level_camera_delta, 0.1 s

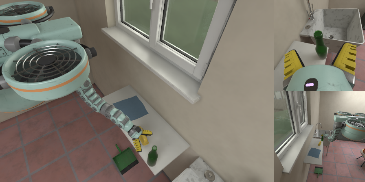R 69 870 423, 74 47 -48, -54 -1 -84, 87. Camera 1961, 1 71 70, 100 -2 0

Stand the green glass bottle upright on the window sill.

R507506494500500500463
